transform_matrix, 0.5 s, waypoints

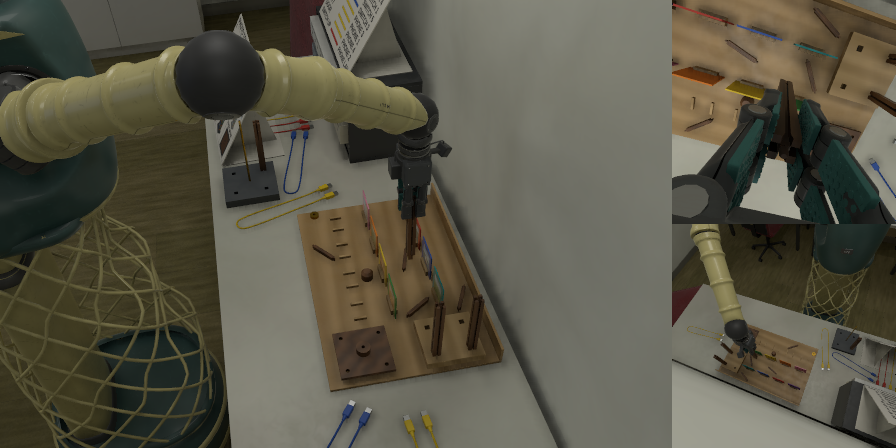R 777 -363 1104, 0 0 -100, -12 -99 0, 17. Base. Camera 367 -1327 2068, 17 70 -70, 96 -29 -5
matrix: 0.993 -0.119 0.001 0.777 -0.119 -0.993 -0.003 -0.363 0.001 0.002 -1.000 1.104; gripper: 0.017
base: 0.000 0.000 0.000

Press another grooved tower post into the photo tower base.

matrix: 0.994 -0.110 -0.001 0.687 -0.110 -0.994 -0.001 -0.191 -0.001 0.001 -1.000 1.120; gripper: 0.000
